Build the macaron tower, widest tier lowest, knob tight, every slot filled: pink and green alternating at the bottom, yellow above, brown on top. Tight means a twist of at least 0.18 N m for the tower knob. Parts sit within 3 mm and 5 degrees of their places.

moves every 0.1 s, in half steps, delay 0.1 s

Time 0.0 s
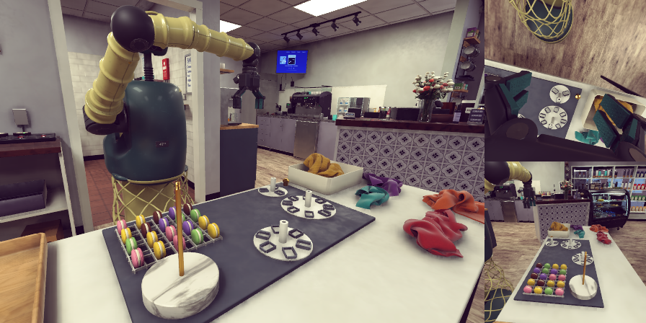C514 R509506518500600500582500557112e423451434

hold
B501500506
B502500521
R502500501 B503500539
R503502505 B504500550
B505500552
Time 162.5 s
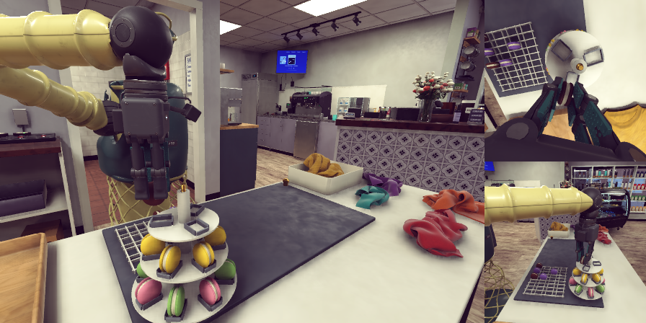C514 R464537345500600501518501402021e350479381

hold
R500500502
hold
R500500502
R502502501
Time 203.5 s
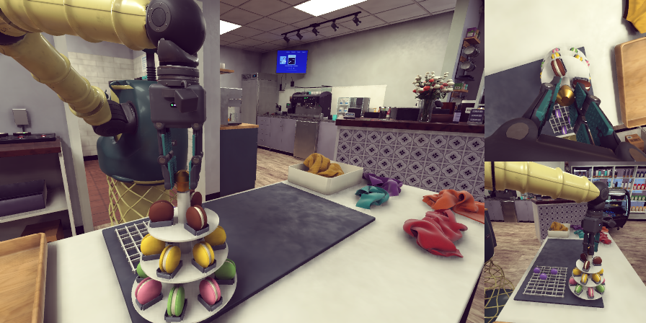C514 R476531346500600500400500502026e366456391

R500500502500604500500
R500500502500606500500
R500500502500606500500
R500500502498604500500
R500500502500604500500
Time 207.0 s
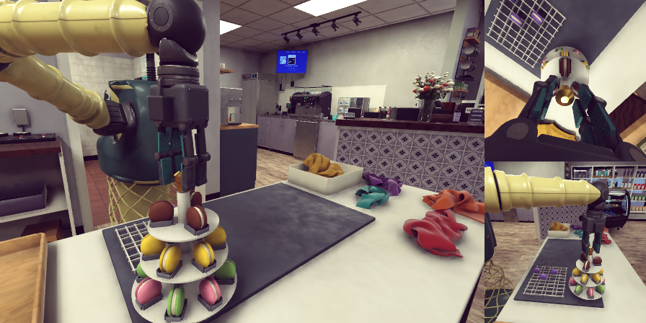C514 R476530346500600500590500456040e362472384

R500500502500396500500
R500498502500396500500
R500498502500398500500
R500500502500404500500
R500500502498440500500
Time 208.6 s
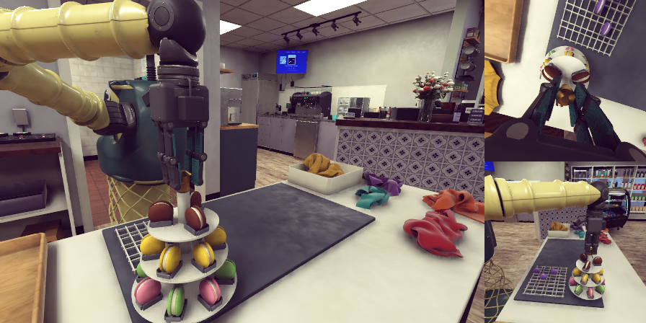C514 R476530346500600500581500559027e361478382

R500500500500600500500e502474510
R500500502500604500500
R500502502500604500500
R500502502500604500500
R500502502500604500500
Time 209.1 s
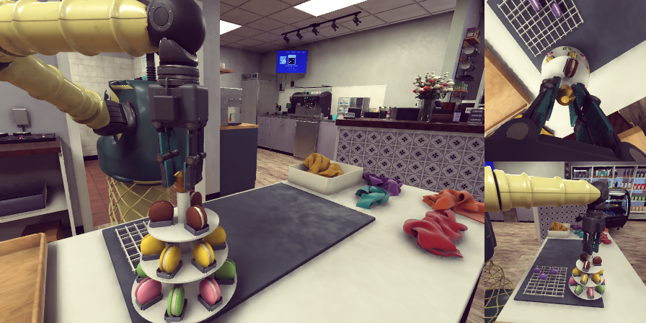C514 R476530346500600500595500468027e362472384

R500502502500604500500
R500502502500604500500
R500502502500604500500
R502502501500602500500
R500500502500602500500
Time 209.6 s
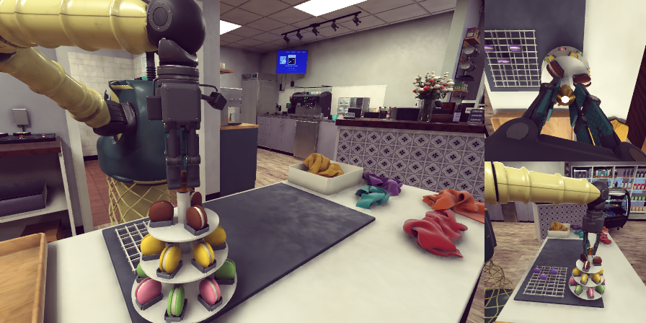C514 R476530346500600500525500403027e363467386

R500500502500604500500
R500500502500606500500
R500502502500604500500
R500502502500604500500
R500502502500604500500
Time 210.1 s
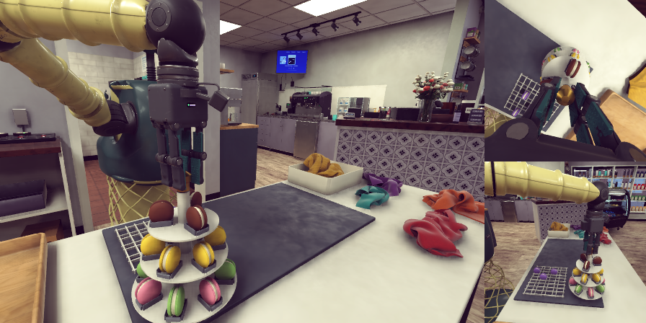C514 R476530346500600500433500426027e364460389

R500502500500602500500
R500500500500604500500
R500500500500606500500
R500502502500608500500
R500500502500608500500
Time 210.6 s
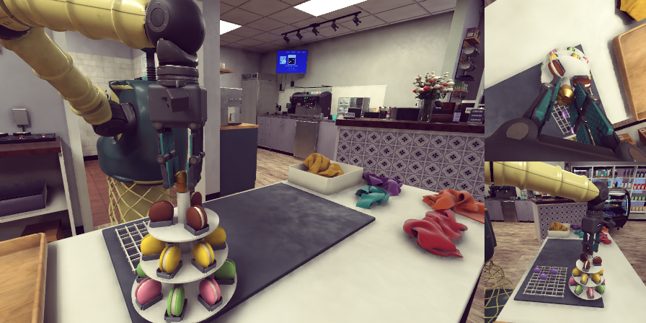C514 R476531346500600500401500516027e367453393

R500500500500610502500e523462527
R500500500500610502500
R500500500500608502500
R500500500500608502500
R500500500500598502500
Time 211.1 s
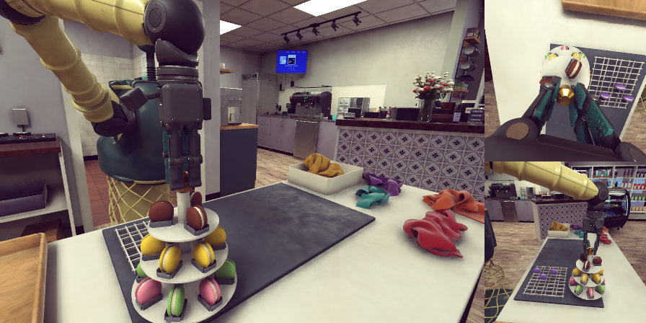C514 R476531346501600500464500593027e373443400

R500500500500560502500
hold
hold
R500500500500498500515
R500500500500492500514
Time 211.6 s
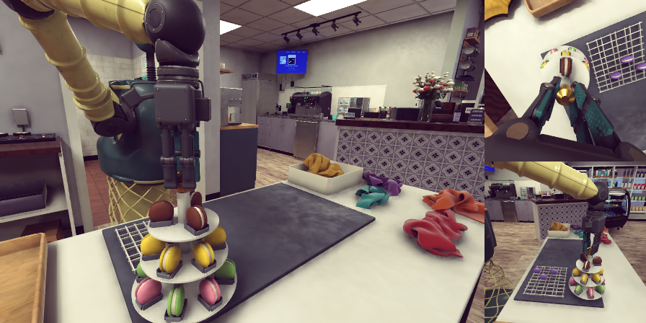C514 R476531346500600500500500600027e376439404

R500500502500482502500
R500500502500452502500
R500500502500420500500
R500500502500402498500
R500500500500394500500
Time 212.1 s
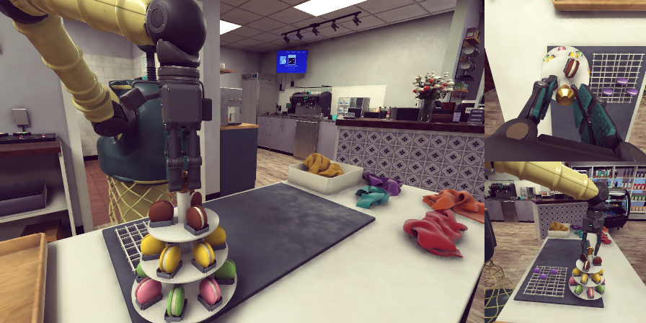C514 R476531346500600500456500590041e374442401

R500498502500392500500
R500500502500392500500
R500500502500392500500
R500500500500392500500
R502500500500394500500
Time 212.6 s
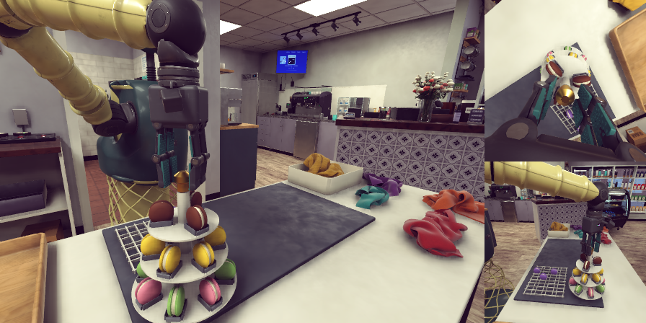C514 R476531346500600500400500508041e368452394

R502500501500394500500
R500498502500396500500
R500500502500396500500
R500500502500396500500
R500500502502398500500
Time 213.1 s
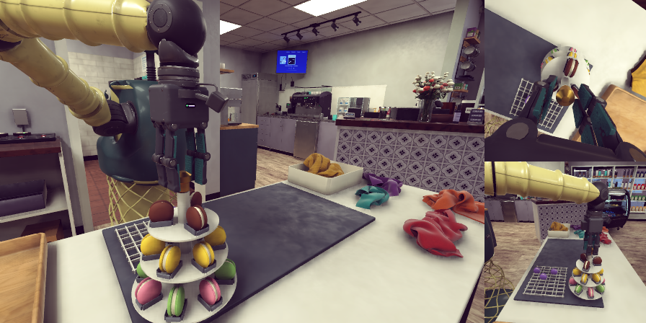C514 R476531346500600500439500420041e365460389

R500500500500398500500
R500498502500396500500
R500500502500396500500
R500500502500396500500
R500500500500396500500
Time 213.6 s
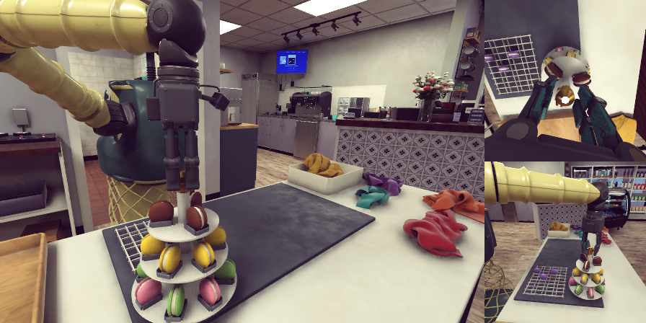C514 R476531346500600500533500406041e363466386

R500498502500396500500
R500498502500396500500
R500500502500396500500
R500500500500398500500
R498500500500398500500
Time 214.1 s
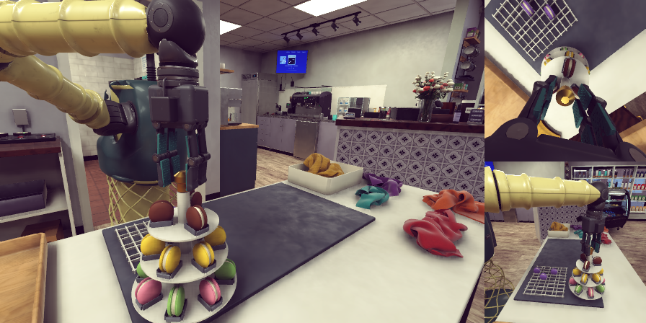C514 R476531346500600500597500476041e362472384

R499500502500410500500
R500500502500448500500
R502498501
hold
hold
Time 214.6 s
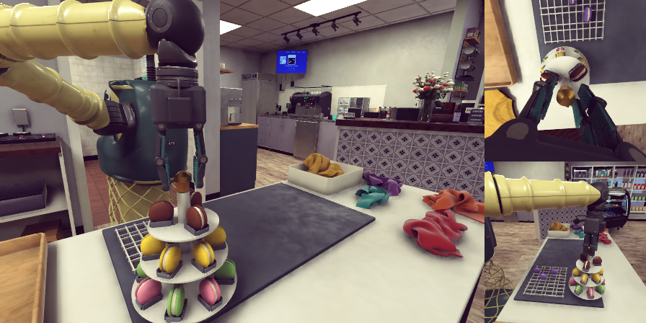C514 R476531346500600501596500528041e361475382

R500500502498500500460
hold
hold
hold
R500498502500514500500e501488506
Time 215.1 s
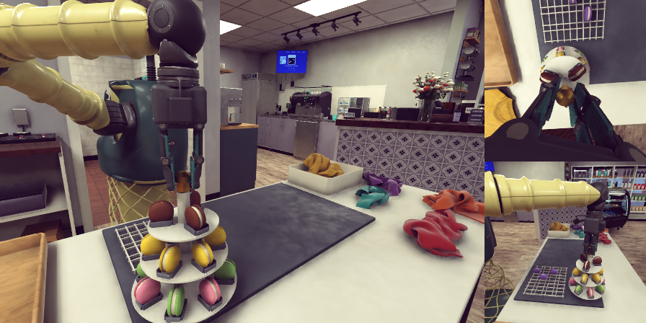C514 R476531346500600500596500528027e361475383

R500498502500554500500
R500498502500588500500
R500498502500602500500
R500498502500604500500
R500498502500604500500e505474511
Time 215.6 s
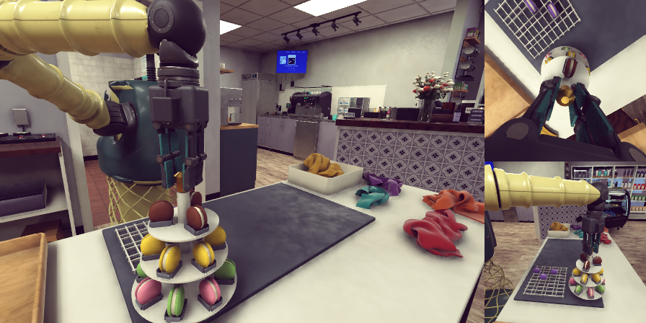C514 R476531346500600500593500462027e362471384

R500498502500604500500
R500498502500602500500
R500498502500604500500
R500498502500604500500
R500498502500604500500
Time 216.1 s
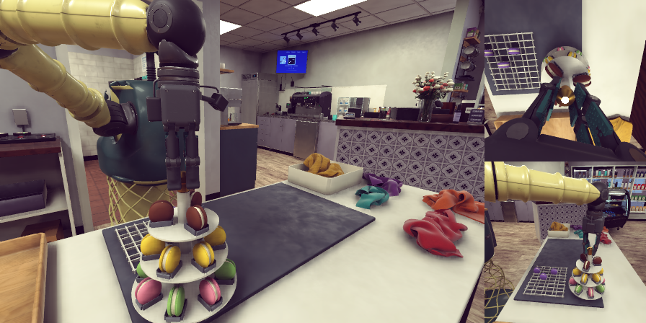C514 R476531346500600500519500402027e363464387

R500500502500604500500
R500500502500602500500
R500498502500604500500
R500498502500604500500
R500498502500604500500
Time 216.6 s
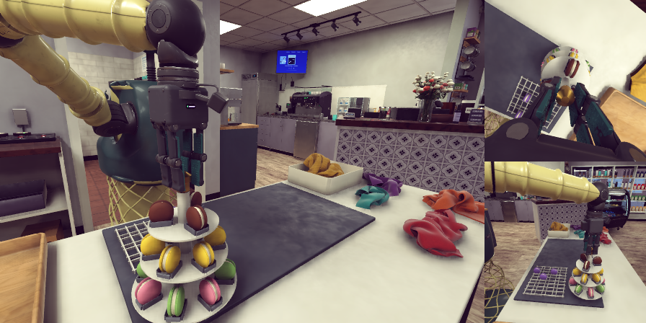C514 R476531346500600500428500430027e365458391

R500498502500604500500
R500498502500604500500e518464522
R500500502500606500500
R500500502500608500500
R501500504500610502500
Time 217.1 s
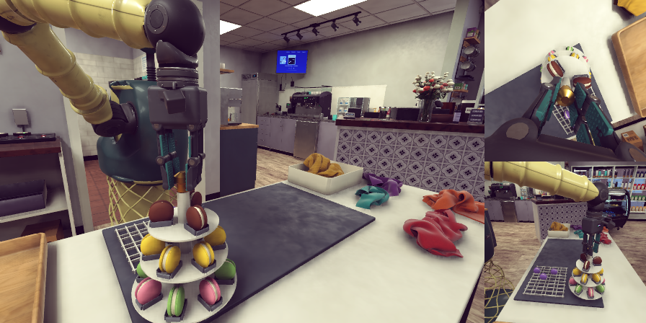C514 R476531346501600500403501523027e369449396

R501500504500610502500
R501498504500610502500
R501498504500608502500
R500500502500608502500
R500500502500588502500
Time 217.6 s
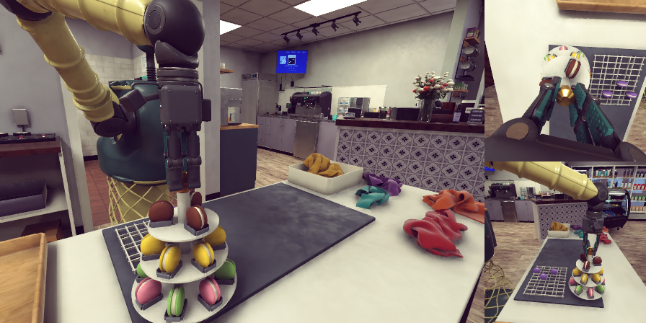C514 R476531346501600500470500595027e375440403

R502498501500544502500
hold
hold
R500498502500494500515
R500498502500482500500
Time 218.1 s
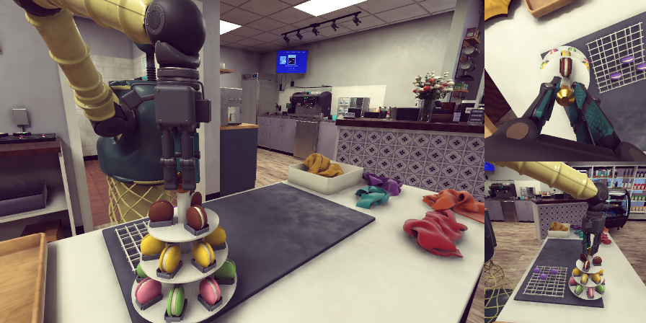C514 R476531346500600500500500600027e379437407

R500500502500452500500
R500502500500422500500
R500500500500406500500
R500498502500398500500
R500498502500396500500
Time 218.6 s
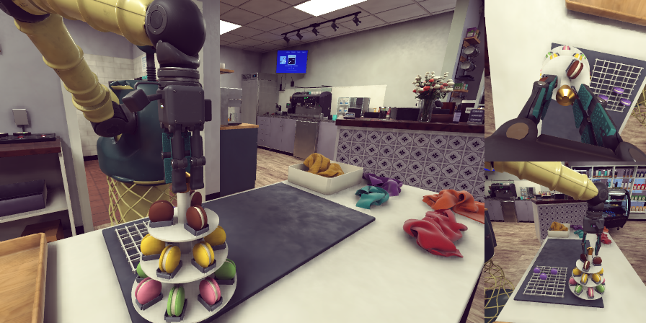C514 R476531346500600500441500580042e374442402

R500500502500396500500
R500500500500394500500e482528478
R500500500500394500500
R500498502500394500500
R500500502500396500500
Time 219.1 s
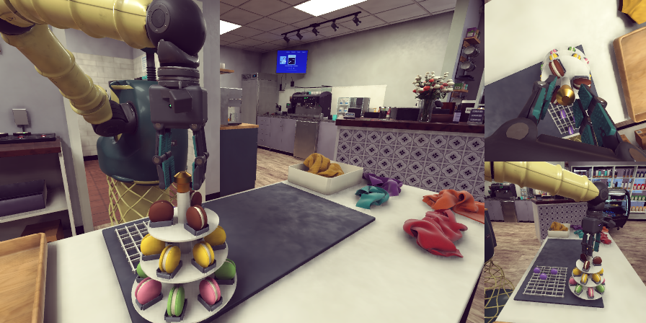C514 R476531346500600500400500493042e369450395

R500500502500396500500
R500500502500396500500
R500498502500394500500
R500498502500394500500
R500500502500396500500
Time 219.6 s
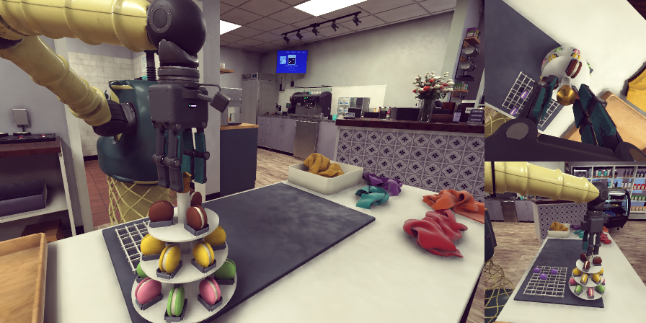C514 R476531346500600500453500412042e365458390

R502500501500396500500
R502500500500394500500
R500500500500394500500
R500502502500394500500
R500500502500396500500
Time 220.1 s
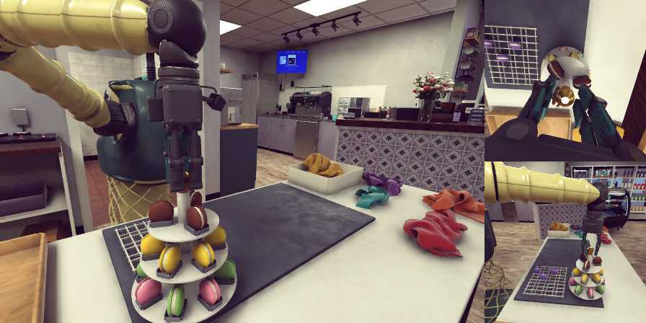C514 R476531346500600500549500413042e363466386

R500500502500396500500
R500500502500394500500
R500500502500394502500
R500500502500402502500
R500500502500440500500
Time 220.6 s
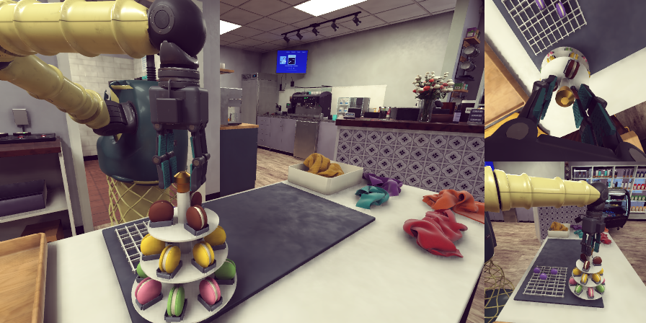C514 R476531346500600500600500494042e362471384

hold
R500498500500498500500
hold
hold
R500500502500500500460
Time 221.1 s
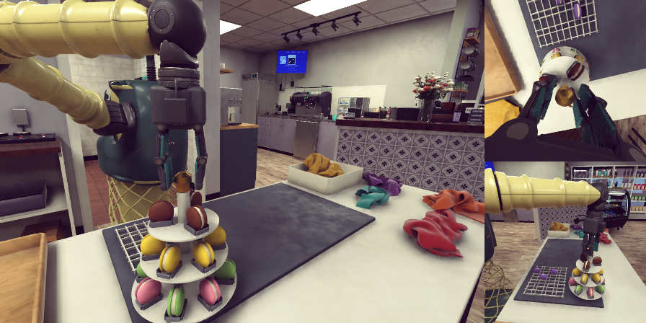C514 R476531346500600500599500511042e362473383

R500500502500500500460
R500500502500500500460
hold
R500498502500508500500
R500498502500542500500
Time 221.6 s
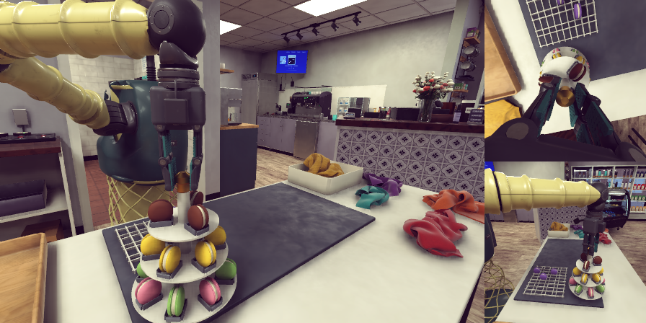C514 R476531346500600500599500511027e362473383

R500498502500580500500
R500498502500598500500
R500498502500600500500
R500498502500602500500
R500498502500604500500
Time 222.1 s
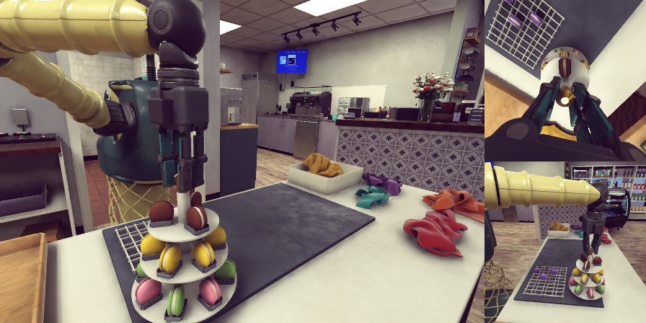C514 R476531346500600501577500437027e362469385

R500498502500604500500
R500498502500606502500
R500498502500606502500
R500498502500606500500
R500498502500606500500
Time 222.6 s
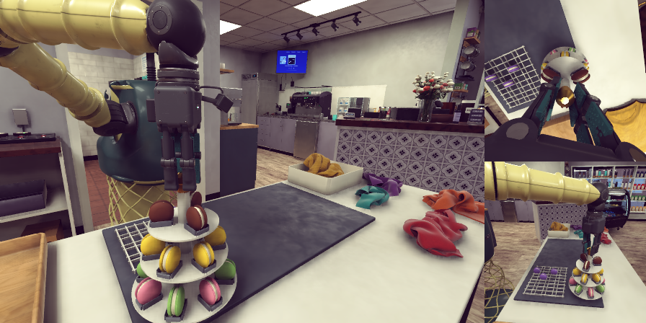C514 R476531346501600500488500401027e364463388

R501498504500606502500
R501498504500604502500
R501498504500604500500
R499498504500606500500e514464521
R499498504500606500500
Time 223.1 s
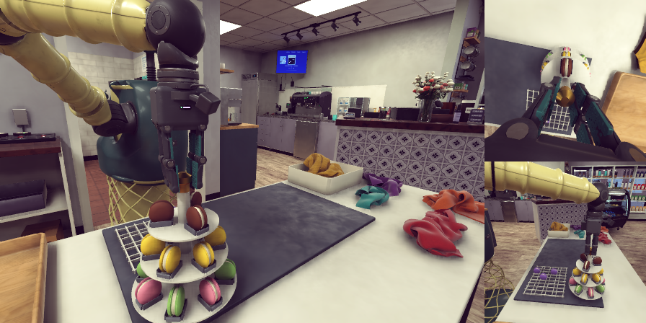C514 R476531346501600500410500457027e366456391

R501498504500604502500
R501498504500602502500
R501498504500570502500
R501498504500528502500
hold
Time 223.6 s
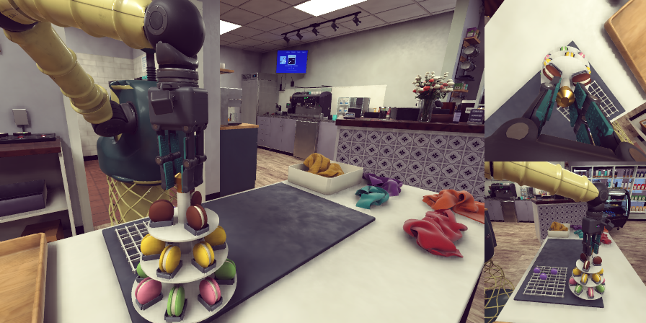C514 R476531346500600500407500536027e370448397

hold
hold
R501498504500520500500
R501496504500540500500
R503498503500548500500
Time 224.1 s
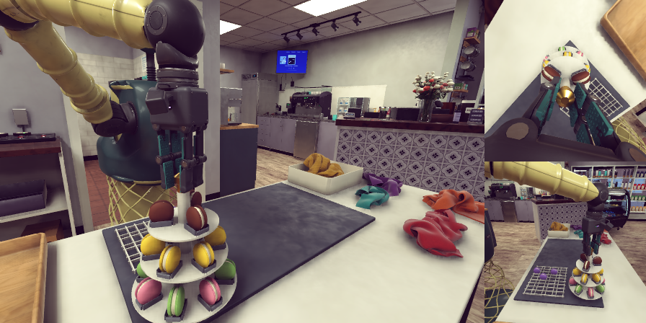C514 R476531346500600500412500547027e370447397

R503498503500550500500
R503498503500550500500
R503498503500546502500
R503498503500530502500
hold
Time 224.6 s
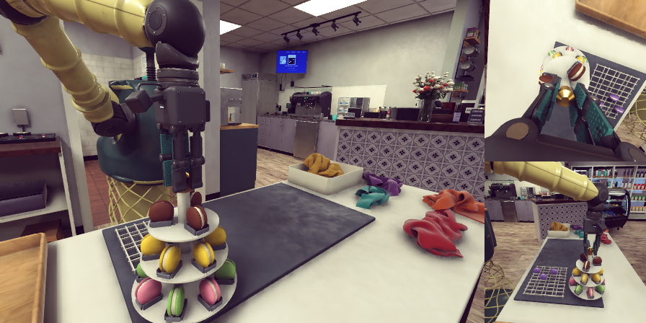C514 R476531346500600500439500579027e373443400

hold
R502498501500512500500
R500498502500524500500
R502498501500530498500
R502498501500528500500
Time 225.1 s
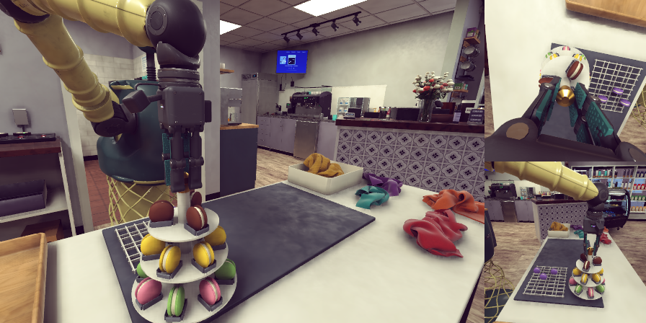C514 R476531346500600500451500587027e374442402

R502498500500518500500
hold
hold
R500498500500500500533
hold
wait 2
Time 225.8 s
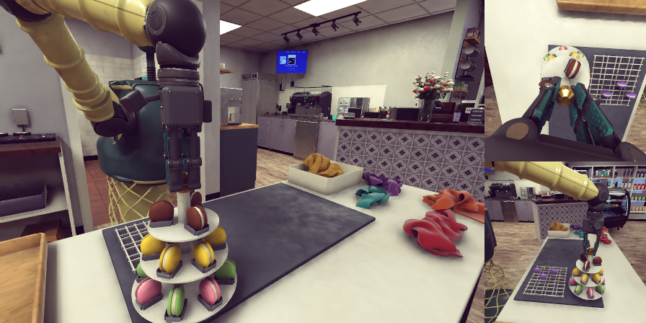C514 R476531346500600500460500592026e375441403

hold
R500498502
hold
hold
R502496501
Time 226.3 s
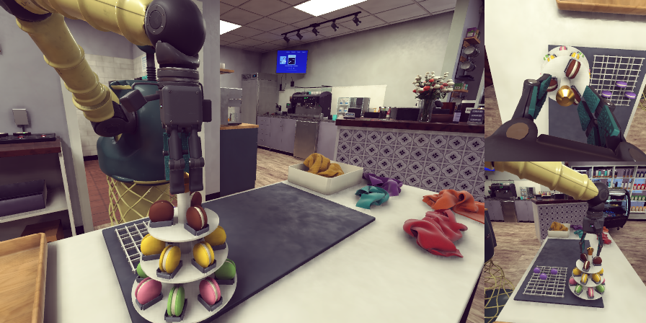C514 R476531346500600500460500592060e375441403

R502476501
R500452502
R493428512
R482418525
R463432549
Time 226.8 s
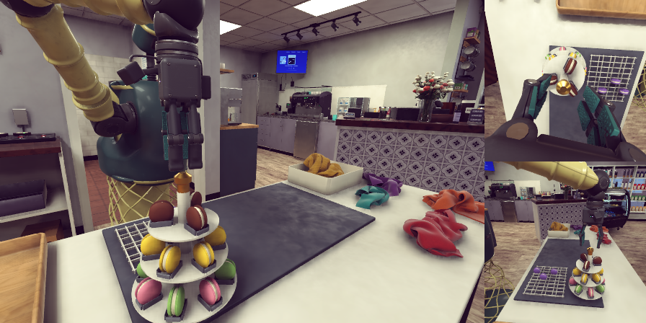C514 R475520347500600500460500592060e374438405

R447456569
R439472579
R439480579
R452488566
R468492545
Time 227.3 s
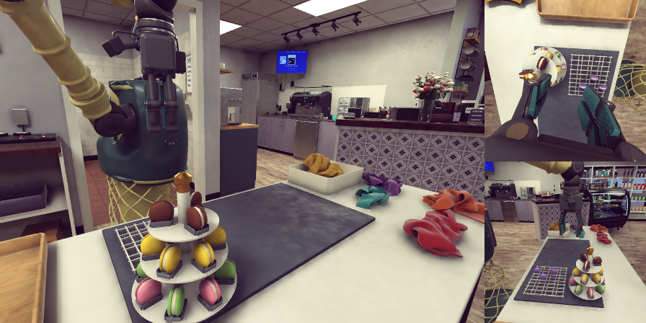C514 R461510366500600500460501592060e355427413

R485496522
R496500507
hold
hold
hold
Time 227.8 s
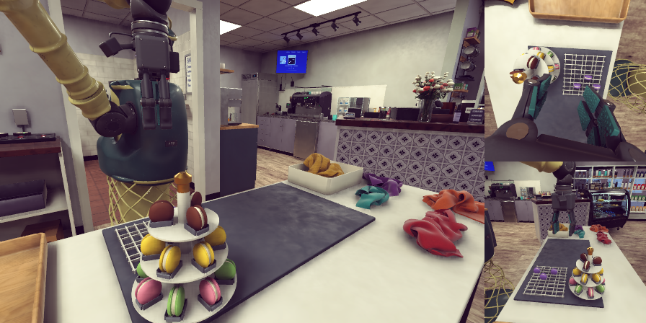C514 R457509370500600500460500592060e349425416

hold
hold
hold
hold
hold
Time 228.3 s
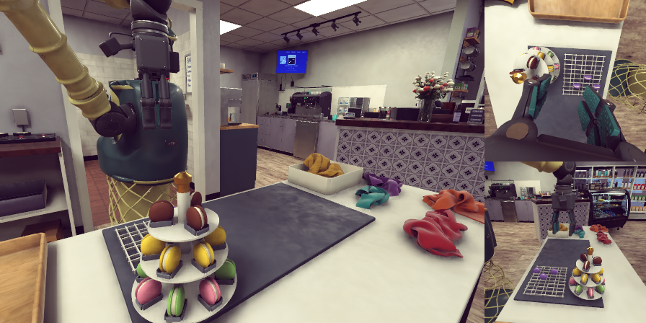C514 R457509370500600500460500592060e349425416

hold
hold
hold
hold
hold
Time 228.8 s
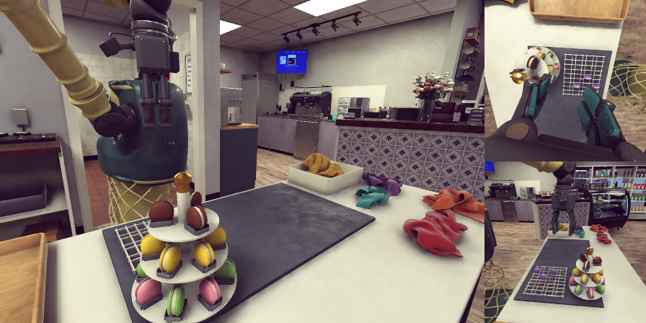C514 R457509370500600500460500592060e349425416

done
